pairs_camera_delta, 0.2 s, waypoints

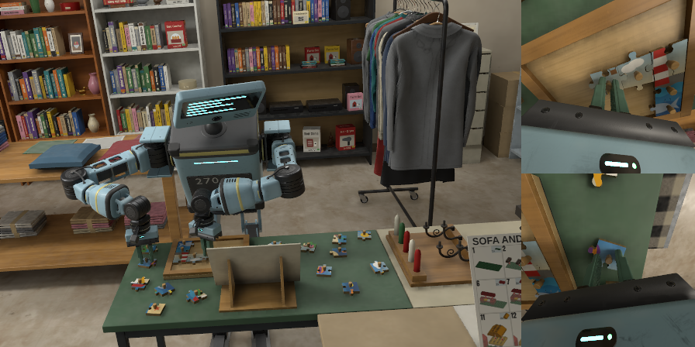R -414 312 1801, 7 92 38, -98 13 -15, 26. L -188 286 1782, 6 93 37, -84 -15 52, 11. Base. Camera 962, -6 -92 -38

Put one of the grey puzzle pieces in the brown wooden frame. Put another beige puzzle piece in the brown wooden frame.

R: position x=+0 y=+1 z=+0 rotation rx=+0.1 ry=-0.3 rz=+0.0 | L: position x=-1 y=+3 z=+1 grip=-11 | base forward=+0 left=+0 turn_left=+0.0
